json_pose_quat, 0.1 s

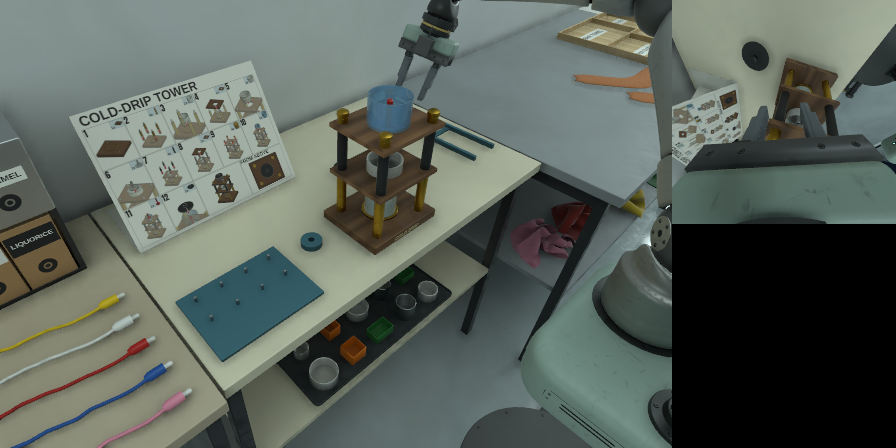R 629 -63 257, 8 34 -94, -93 -32 -20, 46. Base. Camera 28 672 690, 57 -49 -66, -65 -76 1
{"arm": {"position": [0.629, -0.063, 0.257], "rotation": [0.164, -0.811, 0.558, 0.063], "gripper": 0.046}, "base": [0.000, 0.000, 0.000]}

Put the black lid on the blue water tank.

{"arm": {"position": [0.650, -0.057, 0.224], "rotation": [0.176, -0.762, 0.618, 0.080]}}
